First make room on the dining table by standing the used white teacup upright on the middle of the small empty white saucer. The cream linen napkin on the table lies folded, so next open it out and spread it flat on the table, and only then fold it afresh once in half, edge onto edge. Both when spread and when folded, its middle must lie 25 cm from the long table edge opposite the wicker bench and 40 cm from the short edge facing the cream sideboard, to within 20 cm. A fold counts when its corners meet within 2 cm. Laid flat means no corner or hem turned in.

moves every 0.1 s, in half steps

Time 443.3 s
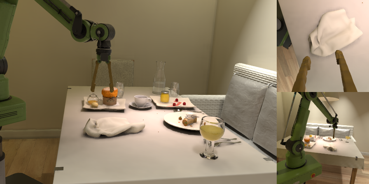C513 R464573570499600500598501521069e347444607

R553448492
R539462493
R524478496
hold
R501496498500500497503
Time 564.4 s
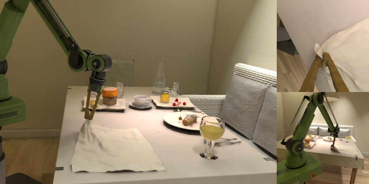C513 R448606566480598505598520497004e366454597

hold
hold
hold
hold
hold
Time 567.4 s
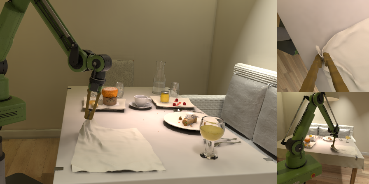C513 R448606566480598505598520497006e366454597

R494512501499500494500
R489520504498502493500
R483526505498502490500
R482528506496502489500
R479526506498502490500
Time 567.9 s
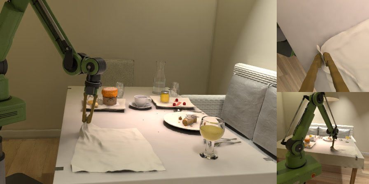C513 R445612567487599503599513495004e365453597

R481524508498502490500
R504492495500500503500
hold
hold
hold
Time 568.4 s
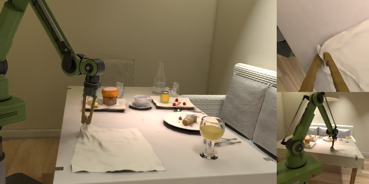C513 R445613567487599503599513495000e365453597

hold
hold
hold
hold
hold
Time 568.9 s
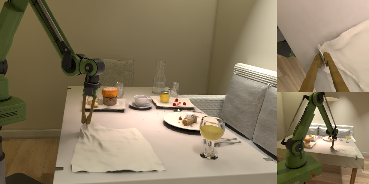C513 R445612567487599503599513495000e365453597

hold
hold
hold
hold
hold
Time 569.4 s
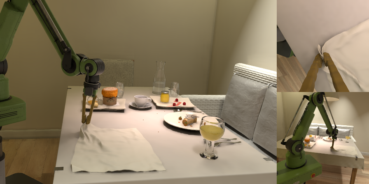C513 R445612567487599503599513495005e365453597

hold
hold
hold
hold
hold
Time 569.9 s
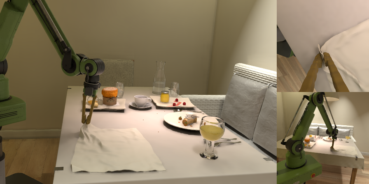C513 R445612567487599503599513495005e365453597

hold
hold
hold
hold
hold
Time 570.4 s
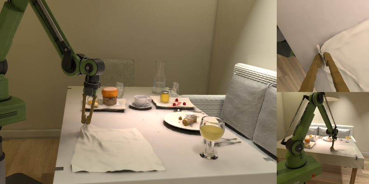C513 R445612567487599503599513495001e365453597

hold
hold
hold
hold
hold
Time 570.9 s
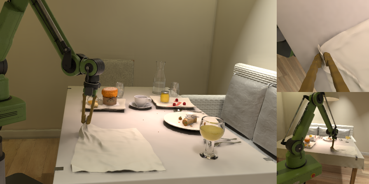C513 R445612567487599503599513495000e365453597

hold
hold
hold
hold
R491508505499500494500
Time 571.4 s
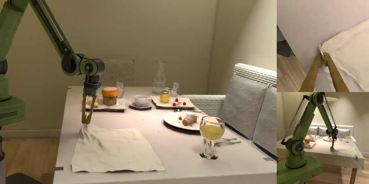C513 R445612567487599503599513495003e365453597

R480516512499502492500
R473520514499502492500
R476520511499502492500
R475520508498502490500
R475520508496502492500
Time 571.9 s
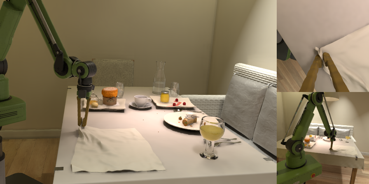C513 R440617571495600501600505493006e362452598

R474522510498502493500
R476520511498502493500
R484512507499502494500
hold
hold
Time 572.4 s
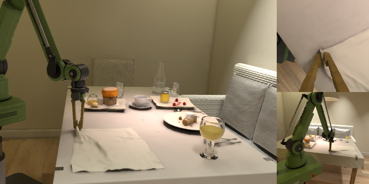C513 R435621573501600500600499491003e362451599

hold
hold
R498498499500500500507
R498498499500500500520
R498498499
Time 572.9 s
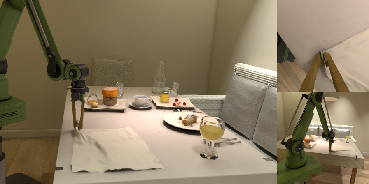C513 R435621573500600500600500491007e361451599

R498496499500500500522
hold
R500494500500500500511
R500490500
R498482499500500500508
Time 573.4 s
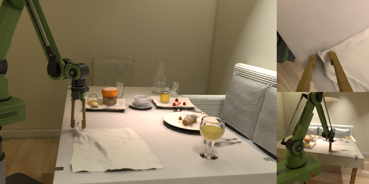C513 R435620573500600500600500491035e360450600

R498472496
R500464497500500500510
R498464499
R500468497
R500480497
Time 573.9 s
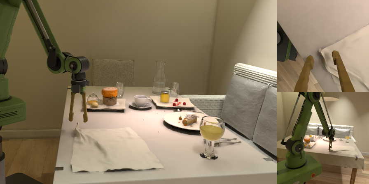C513 R435612573500600500600500491052e353447602

hold
hold
hold
R513500503500496500503
R532500508502494501494
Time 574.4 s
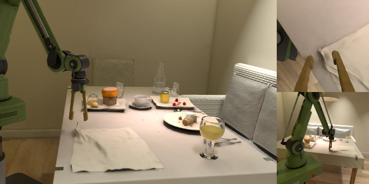C513 R436611573500600499600500492052e353447603

R552500512502490501500
R567498513501488498487
R574498516501486498500
R575498519501486498493
R575498519500486500500
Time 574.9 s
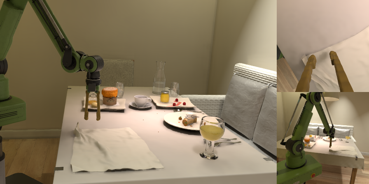C513 R453611578500600500600500503038e362451603

R575498519500486500496
R574504516501488498500
R570510515500488497497
R570518515500488497500
R570524515501488498497
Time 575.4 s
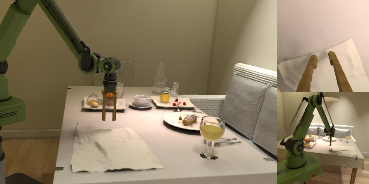C513 R472613582500600500599500515032e374457604

R565530512501490498500
R558534511501492498500
R542532508501494498500
R524528502
R508514499
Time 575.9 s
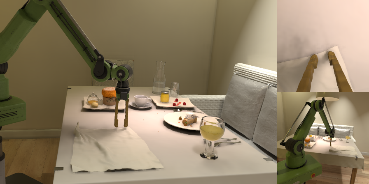C513 R486621585500600500598500521029e386466604

R501504498
hold
hold
hold
R498500499
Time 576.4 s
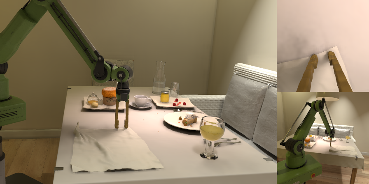C513 R486622585500600500598500521029e386467604

R500502497
R501502498
R500502497
R498502499
R498504499
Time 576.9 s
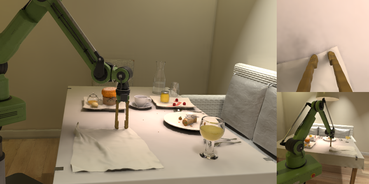C513 R486623585500600500598500521029e386467603

R498504499
R498504499
R498498499
hold
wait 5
R501500498
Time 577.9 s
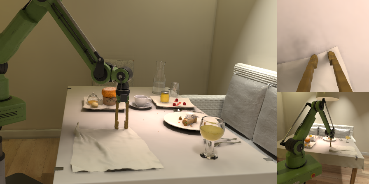C513 R486623585500600500598500521029e387467603

R503500500
R507502501
R512502502
R516502503
R519500502
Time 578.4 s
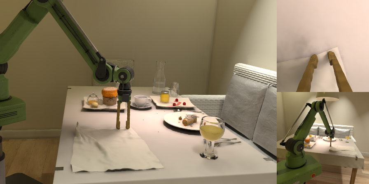C513 R488623586500600500598500521029e388468604

R523500503
R523502503
R522502505
R523500506
R523500506
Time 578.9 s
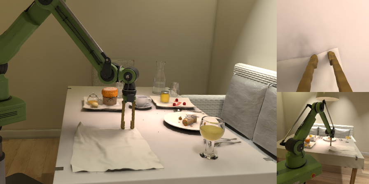C513 R494623587500600500598500521029e391471604

R522502505
R520502504
R520500504
R519500502
R514500501
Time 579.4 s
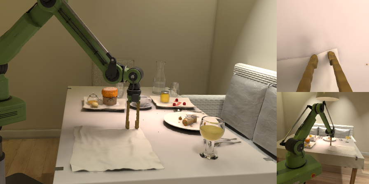C513 R500623588500600500598500521029e393473605

hold
hold
hold
R500500500
R503502503
R508502506
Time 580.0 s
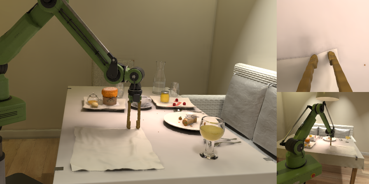C513 R501623589500600500598500521029e394474605

R509500508
R509500508
R508500506
hold
R502500501
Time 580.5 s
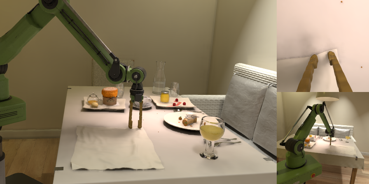C513 R503623590500600500598500521029e395475606

hold
hold
R501482496500494500503
R502466491500486500509
R502462481500476500500
R504470473500468500511
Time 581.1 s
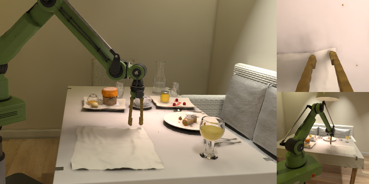C513 R503618589500600500595500530038e393473606

R505478463500464500500
R504484454500464500506
R506488448500464500500
R507490444500464500505
R506490438501464498500
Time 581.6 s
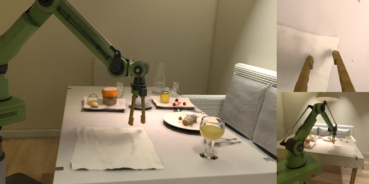C513 R505614577500600500580500559057e392473601

R505494437500464497506
R506496438498464499500
R509498441500464500505
R512498438500464500500
R509496438500464500505
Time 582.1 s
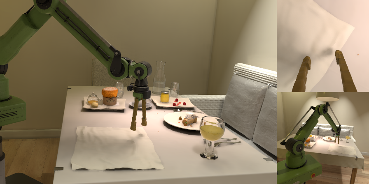C513 R507613561500600501557499582069e393476593

R508498442498464499500
R508502445498464499506
R512502448498464499500
R514504444500464500505
R513508446500464500500
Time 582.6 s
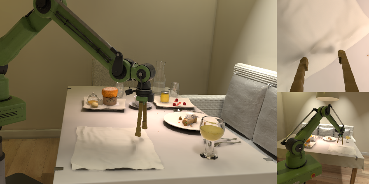C513 R510614547500600501527499596086e396481587

R514510447500464500505
R516514449498464499500
R515516450498464499504
R511522458498464499500
R510526462500466500500
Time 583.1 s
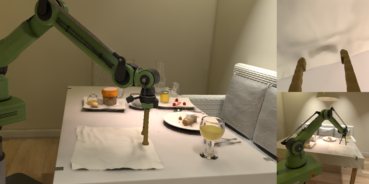C513 R514618534500600501494499600096e399490580

R507528475500474500500
R505528484500482500500
R503518493498490499500
hold
hold
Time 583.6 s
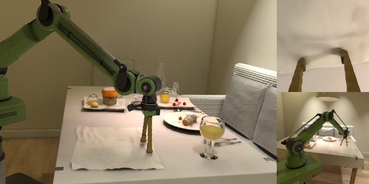C513 R516623530500600500479500598096e402494578

R498500499
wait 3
R498500499
R500502500
R498502499
R498502499
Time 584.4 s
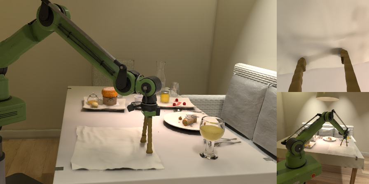C513 R516624530500600500479500598096e402495578

R497502497
R498504499
R500504497
R500504497
R498498499
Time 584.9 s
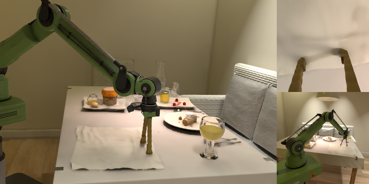C513 R515625530500600500479500598096e402495578

hold
hold
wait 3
R501500498
hold
R503502500
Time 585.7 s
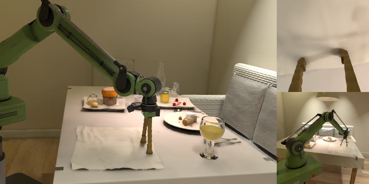C513 R516625530500600500479500598096e402495578

R504502501
R507502501
R510502500
R512502502
R512502502
